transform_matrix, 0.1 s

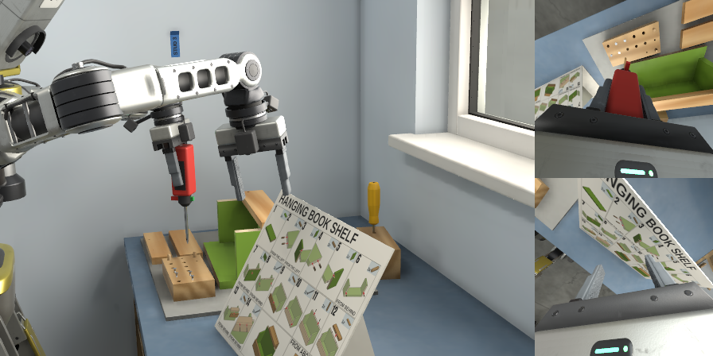R 482 -329 308, 17 0 -98, 85 -50 15, 72. L 401 34 262, 16 -10 -98, 54 84 0, 42. Base. Camera 150 -1550 613, 26 94 -22, 96 -27 -3
right matrix: 0.494 0.852 0.173 0.482 0.865 -0.502 0.002 -0.329 0.089 0.148 -0.985 0.308; gripper: 0.072
left matrix: -0.828 0.538 0.156 0.401 0.529 0.843 -0.097 0.034 -0.184 0.003 -0.983 0.262; gripper: 0.042
base: 0.000 0.000 0.000

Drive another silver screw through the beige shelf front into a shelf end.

right matrix: 0.494 0.852 0.174 0.482 0.865 -0.502 0.002 -0.329 0.089 0.150 -0.985 0.308
left matrix: -0.830 0.537 0.152 0.374 0.529 0.843 -0.097 0.038 -0.180 0.000 -0.984 0.240; gripper: 0.032
